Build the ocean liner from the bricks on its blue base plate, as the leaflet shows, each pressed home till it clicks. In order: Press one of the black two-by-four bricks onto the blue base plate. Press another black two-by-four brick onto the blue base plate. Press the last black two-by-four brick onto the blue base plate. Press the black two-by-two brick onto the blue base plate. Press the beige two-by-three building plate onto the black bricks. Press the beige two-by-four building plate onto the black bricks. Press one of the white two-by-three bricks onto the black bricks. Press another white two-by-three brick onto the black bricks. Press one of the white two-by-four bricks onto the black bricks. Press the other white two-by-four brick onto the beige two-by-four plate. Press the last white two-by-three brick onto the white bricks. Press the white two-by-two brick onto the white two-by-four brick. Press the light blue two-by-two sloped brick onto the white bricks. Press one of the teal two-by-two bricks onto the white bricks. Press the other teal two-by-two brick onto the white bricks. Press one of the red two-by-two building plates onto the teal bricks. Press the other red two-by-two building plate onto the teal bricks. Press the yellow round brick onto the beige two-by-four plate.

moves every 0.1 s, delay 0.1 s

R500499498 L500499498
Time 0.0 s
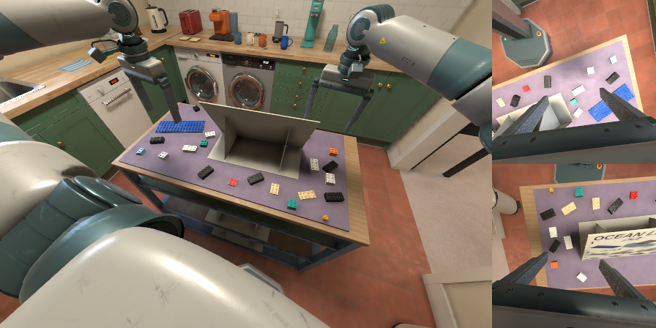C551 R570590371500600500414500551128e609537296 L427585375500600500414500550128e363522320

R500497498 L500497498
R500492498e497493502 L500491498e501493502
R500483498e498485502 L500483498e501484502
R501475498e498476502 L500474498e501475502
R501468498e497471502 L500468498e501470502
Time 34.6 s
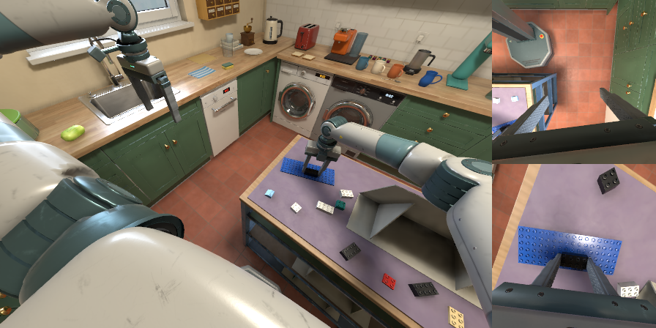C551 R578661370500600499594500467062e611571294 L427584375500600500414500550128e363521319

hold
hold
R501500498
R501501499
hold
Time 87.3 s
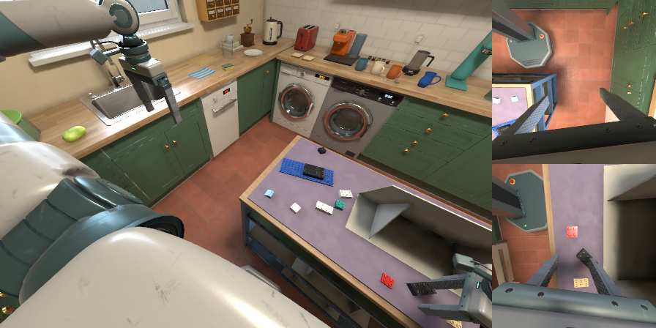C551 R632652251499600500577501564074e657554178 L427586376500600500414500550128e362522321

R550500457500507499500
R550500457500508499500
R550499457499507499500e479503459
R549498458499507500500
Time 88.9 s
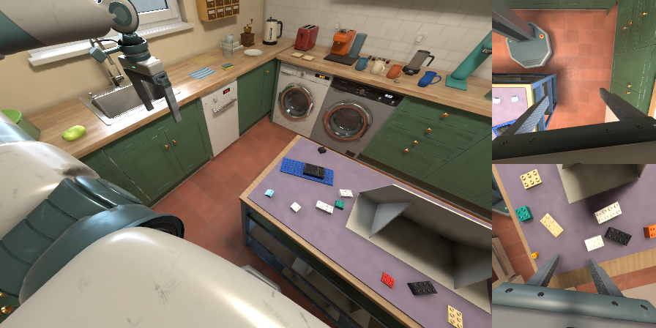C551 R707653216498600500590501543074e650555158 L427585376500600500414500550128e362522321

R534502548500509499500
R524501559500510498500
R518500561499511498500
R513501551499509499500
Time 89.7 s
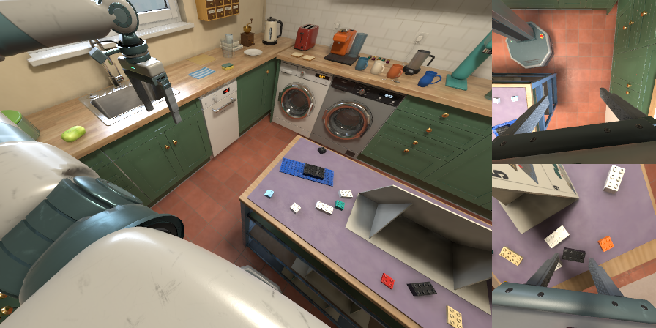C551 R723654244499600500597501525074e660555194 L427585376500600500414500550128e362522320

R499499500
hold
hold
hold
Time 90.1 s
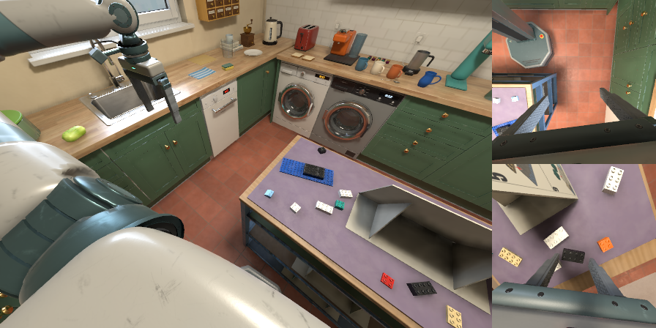C551 R723654244500600500597500525074e660555195 L427585376500600500414500550128e362522321

hold
hold
R499498499
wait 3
R498504499500503500500
R497510499500504500500
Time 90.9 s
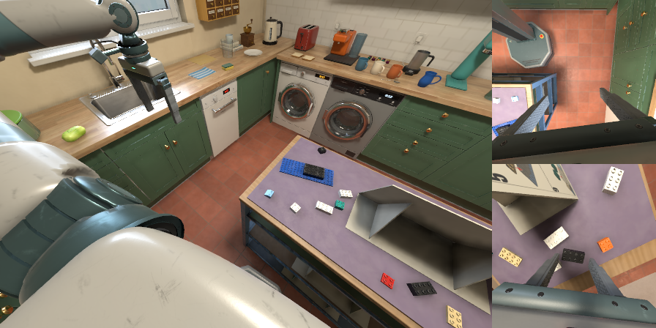C551 R723654244500600500597500525074e660555195 L427585376500600500414500550128e362522320

R498517499500504500500
R499521499
R500520499
R500516499
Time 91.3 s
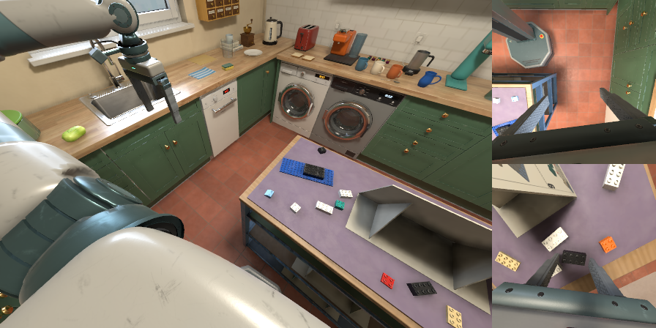C551 R722659244500600500598500521074e660557197 L427585376500600500414500550128e362522321

R500510499
R499505499
R499502499
hold
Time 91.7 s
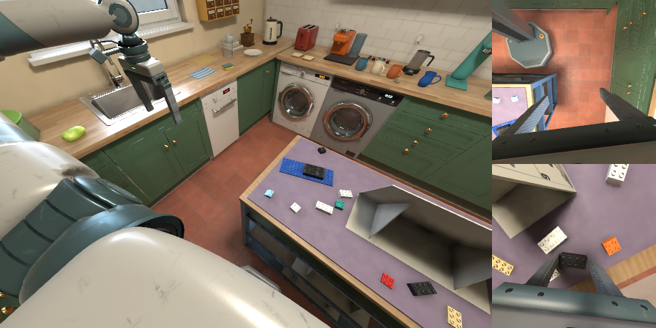C551 R722664244500600500598500521074e660560198 L427585376500600500414500550128e362522320

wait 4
R499499500
hold
hold
R499499500500500500460
R499498500500500500460
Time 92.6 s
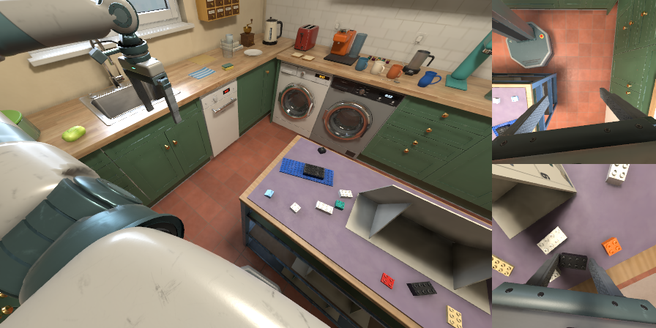C551 R722664244500600500598500521074e660560198 L427585376500600500414500550128e362522320

R499498500500500500460
R499498499500500500490
R499499499500500500490
R499499499500500500490e501498505
hold
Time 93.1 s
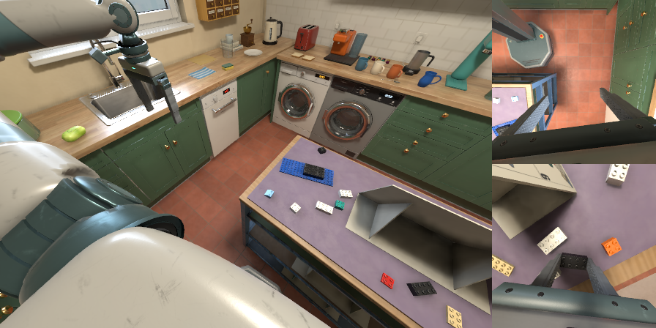C551 R722664244500600500598500521062e660560199 L427585376500600500414500550128e362522320

hold
hold
hold
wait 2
R499487499
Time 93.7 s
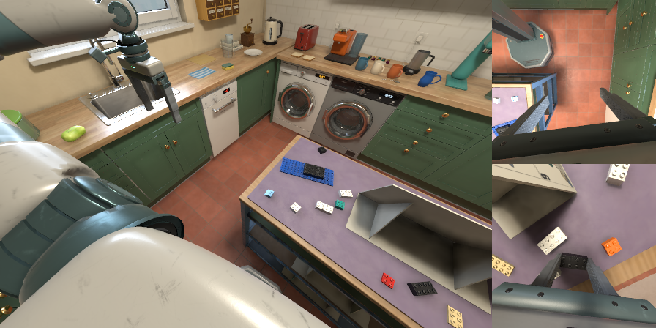C551 R722663244499600500598500521062e660559199 L427585376500600500414500550128e362522320

R499476497
R498469485500497500500
R495471470500494500500
R490478454500490500500
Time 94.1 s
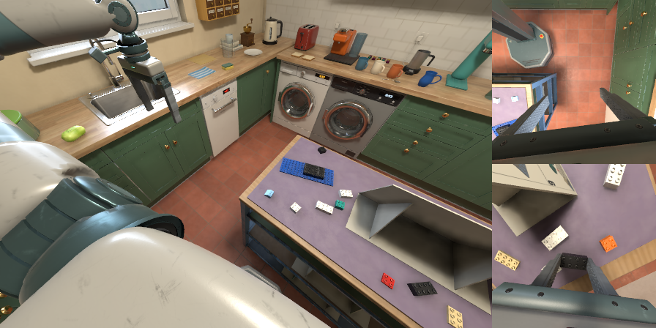C551 R722656242500600500597500523062e660556195 L427585376500600500414500550128e362522320

R485485445500489500500
R476492442500488501500
R467496445500489501500
R456498457500490501500
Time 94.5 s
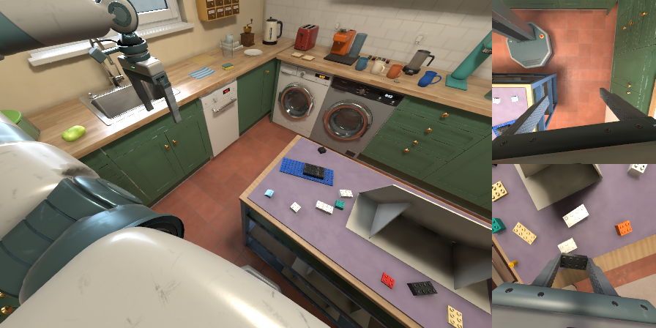C551 R717652224500600500593500535062e657553176 L427585376500600500414500550128e362522321

R446499468500492501500
R440499477500492501500
R438499484500493501500
R439499498500494501500
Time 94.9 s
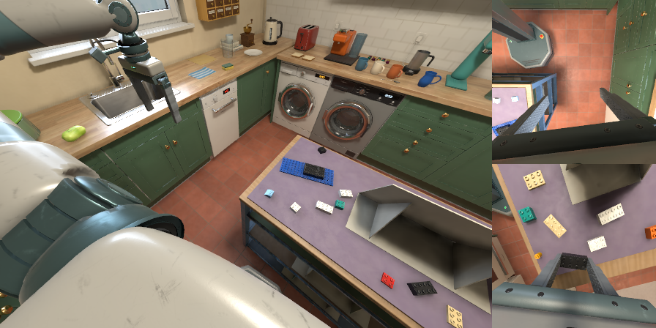C551 R700652213500600500589500545062e648554155 L427585376500600500414500550128e362522321

R441498514500496501500
R441499524500497501500
R442499529500498501500
R441499530500498501500
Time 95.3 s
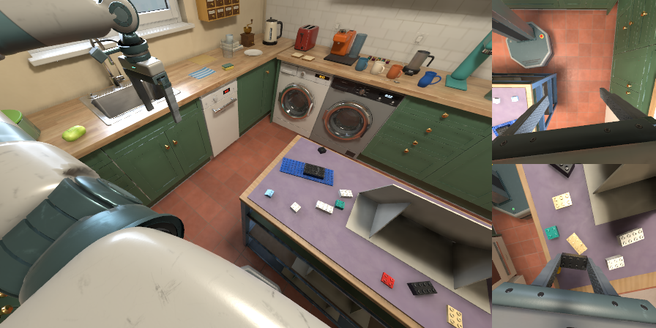C551 R680651217500600500587500549062e643555147 L427585376500600500414500550128e363522321

R442498532500497501500
R444498535501495501500
R446499537501494501500
R448499539501493501500
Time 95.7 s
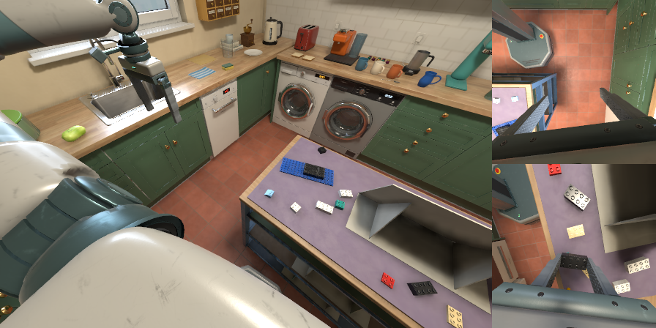C551 R661651228500600500585500553062e645554149 L427585376500600500414500550128e363522321

R448500539500493501500
R449500540500493501500e522496545 Le500501501
R449500540500493500500
R449499541500493500500
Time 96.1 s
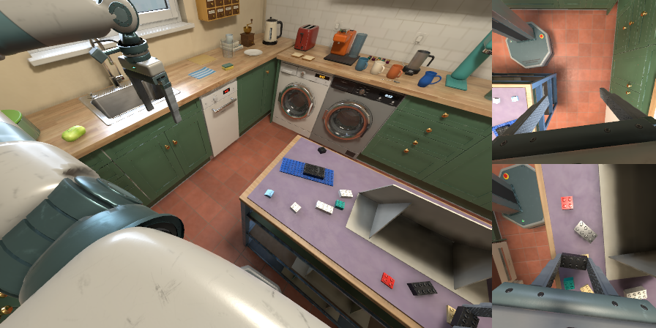C551 R643652242500600500580501560062e651555161 L427585376500600500414500550128e363522321

R448499541500493500500
R448499540501493501500e518496567
R448499539501494501500
R449499539501494501500
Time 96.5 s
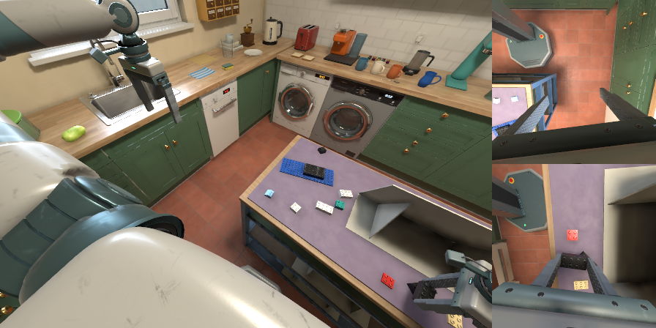C551 R626651256500600500575500566062e658553182 L427585376500600500414500550128e362522321

R450499539500495501500
R450499540500495501500
R449499540500495500500
R449498540501495500500e491503580
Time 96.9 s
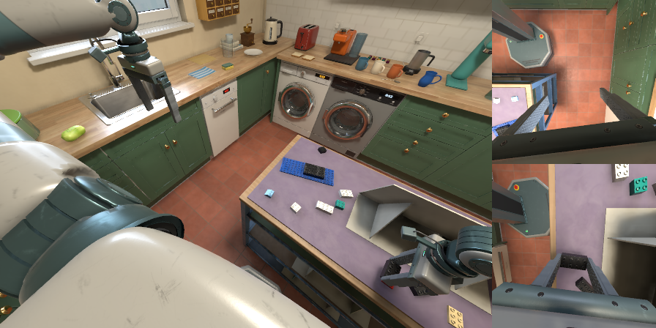C551 R609651270500600499571501570062e661552207 L427585376500600500414500550128e363522320

R449498540501495500500
R449498540501495501500
R449499540501494501500e477504574
R452497543501494501500
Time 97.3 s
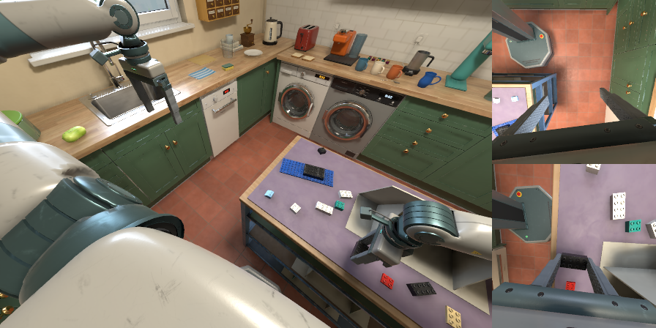C551 R591652283500600499567500575062e657555234 L427586376500600500414500550128e362523320

R457496546501493500500
R461495549500492500500
R465495551500490500500
R467495553501490501500e467496551
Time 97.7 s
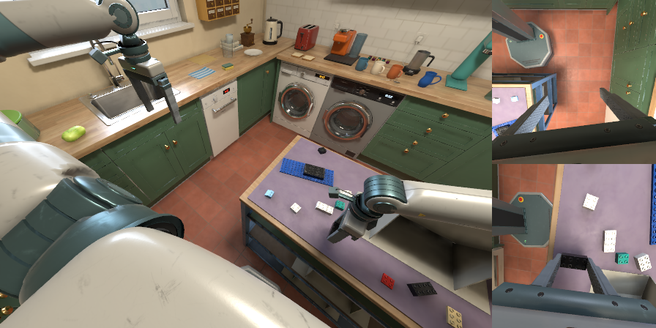C551 R577650299500600499560500580062e648556258 L427586376500600500414500550128e363523320

R470495554501490501500
R474496556501491501500
R480497558501491500500
R488499560501492500500
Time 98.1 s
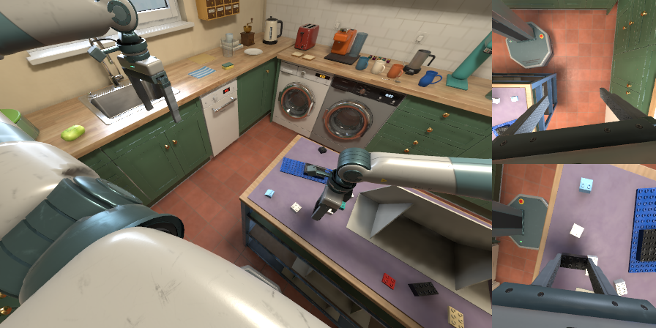C551 R566648318500600499550501586062e636553274 L427584375500600500414500550128e363522320

R494499562501493500500
R498499563501494500500
R499499562501494500500
R499498563501493500500
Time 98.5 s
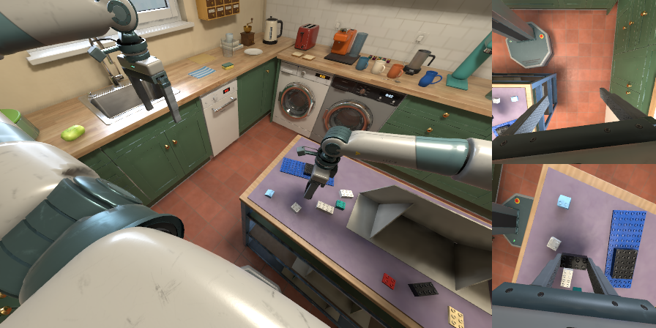C551 R564648340500600498543502590062e626555285 L427584375500600500414500550128e363522320

R499498564501493500500
R502501564501494500500
R505505562501496500500
R509512557
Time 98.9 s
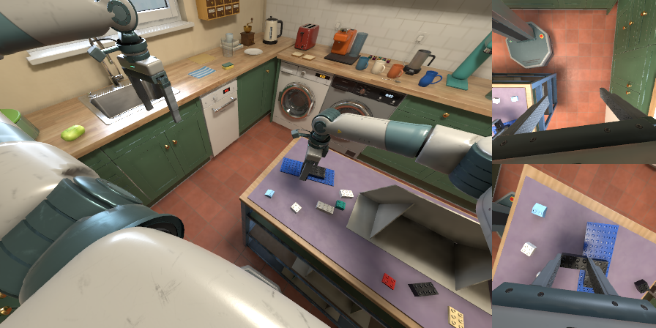C551 R563648362499600498536502593062e613557294 L427585375500600500414500550128e363522320

R510519548
R508525532
R505525516
R503518504
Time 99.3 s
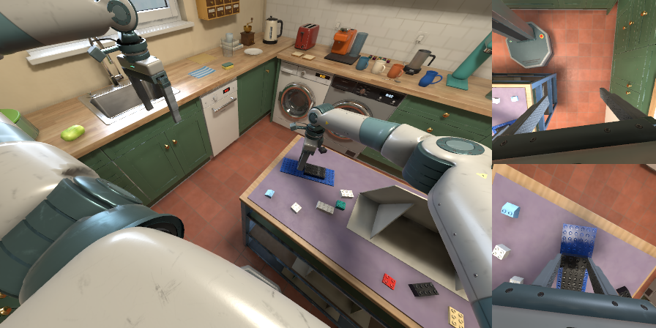C551 R566655377499600498535503594062e599564301 L427585375500600500414500550128e363522319

R502509499
hold
R501500498
hold
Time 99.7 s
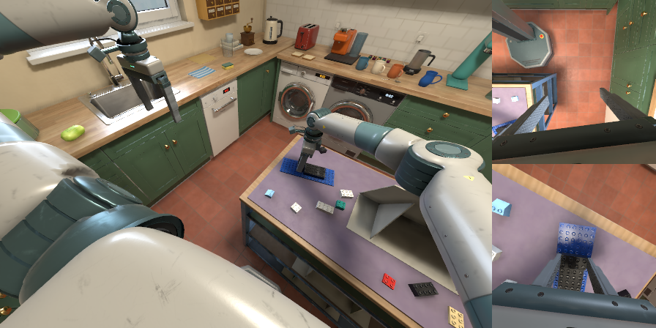C551 R566658378499600499535501594062e597567302 L427584375500600500414500550128e363522319

hold
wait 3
R501498498
R502499497
hold
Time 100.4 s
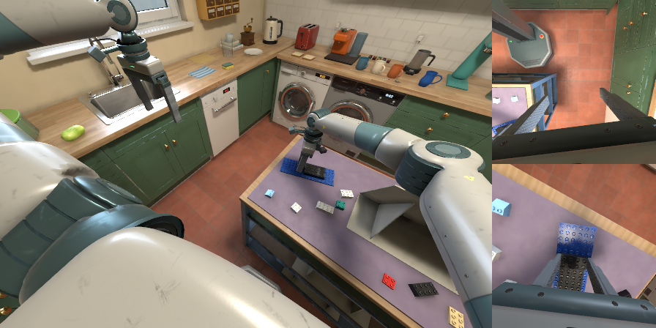C551 R566659378499600499535501594062e597568302 L427584375500600500414500550128e363522319

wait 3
R501499498
R502500497
R503501496
R502502496
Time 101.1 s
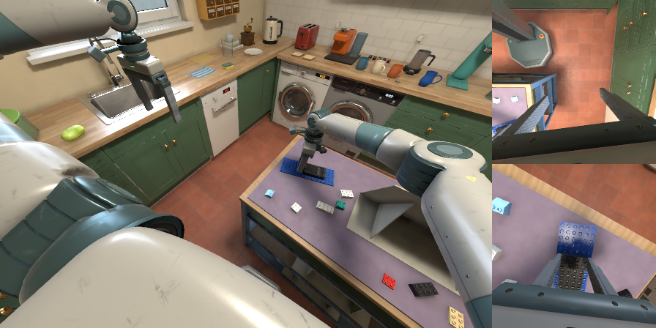C551 R567659378499600499535501594062e598568302 L427584375500600500414500550128e363522319

hold
hold
hold
R500500499
hold
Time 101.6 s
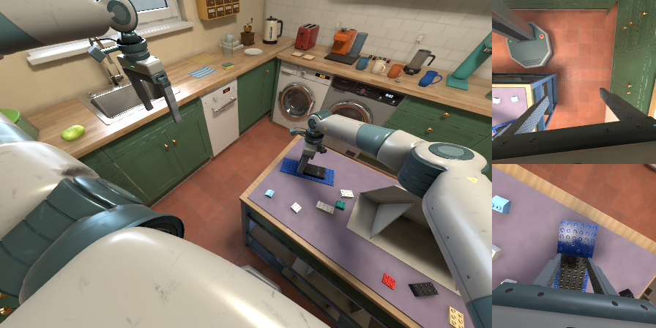C551 R567660377499600499535501594062e598568301 L427584375500600500414500550128e363522319

R501501498
R501502498
hold
R500501498
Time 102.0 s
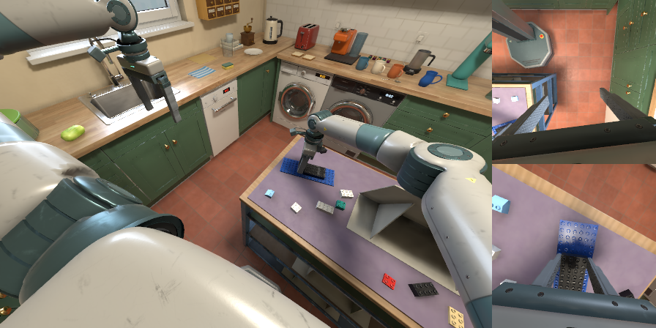C551 R568660377499600499535501594062e598568301 L427584375500600500414500550128e363522319

R500500498
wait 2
R500503498
R500506498
R500509498
R500512499
